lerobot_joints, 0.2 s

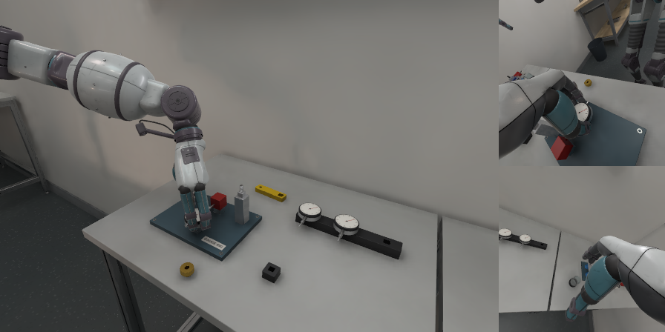R joints 78 62 -50 123 -124 86 -128, 655 -273 297, 0 0 -100, 100 0 0, 119, tips 21 -13 152, 30 130 154, 6 130 155. L joints 89 62 -92 106 113 -59 -75, 560 233 56, 2 -1 -100, 25 97 0, 47, tips 21 -24 153, 30 -91 154, 6 -93 155. Torso joints 520. Camera 364 -251 439, 53 72 -45, 81 -59 0
{"right_j1.pos": 78.4, "right_j2.pos": 61.7, "right_j3.pos": -50.5, "right_j4.pos": 122.6, "right_j5.pos": -123.9, "right_j6.pos": 86.1, "right_j7.pos": -128.4, "right_grip.pos": 100, "right_thumb_x.pos": 21.3, "right_thumb_y.pos": -13.5, "right_thumb_z.pos": 151.9, "right_index_x.pos": 30.0, "right_index_y.pos": 129.6, "right_index_z.pos": 153.6, "right_middle_x.pos": 5.7, "right_middle_y.pos": 130.3, "right_middle_z.pos": 154.5, "left_j1.pos": 89.0, "left_j2.pos": 62.3, "left_j3.pos": -92.2, "left_j4.pos": 105.6, "left_j5.pos": 113.5, "left_j6.pos": -58.6, "left_j7.pos": -74.8, "left_grip.pos": 39, "left_thumb_x.pos": 21.5, "left_thumb_y.pos": -24.4, "left_thumb_z.pos": 153.1, "left_index_x.pos": 30.0, "left_index_y.pos": -90.6, "left_index_z.pos": 154.3, "left_middle_x.pos": 5.9, "left_middle_y.pos": -92.5, "left_middle_z.pos": 154.6, "t1.pos": 520.1}

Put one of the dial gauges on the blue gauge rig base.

{"right_j1.pos": 78.5, "right_j2.pos": 61.6, "right_j3.pos": -50.5, "right_j4.pos": 122.6, "right_j5.pos": -123.9, "right_j6.pos": 86.2, "right_j7.pos": -128.4, "right_grip.pos": 100, "right_thumb_x.pos": 21.3, "right_thumb_y.pos": -13.4, "right_thumb_z.pos": 152.0, "right_index_x.pos": 30.0, "right_index_y.pos": 129.5, "right_index_z.pos": 153.6, "right_middle_x.pos": 5.7, "right_middle_y.pos": 130.2, "right_middle_z.pos": 154.5, "left_j1.pos": 88.9, "left_j2.pos": 62.4, "left_j3.pos": -92.2, "left_j4.pos": 105.6, "left_j5.pos": 113.5, "left_j6.pos": -58.6, "left_j7.pos": -74.9, "left_grip.pos": 41, "left_thumb_x.pos": 21.4, "left_thumb_y.pos": -23.4, "left_thumb_z.pos": 153.1, "left_index_x.pos": 30.0, "left_index_y.pos": -91.6, "left_index_z.pos": 154.3, "left_middle_x.pos": 5.9, "left_middle_y.pos": -93.6, "left_middle_z.pos": 154.6, "t1.pos": 519.9}
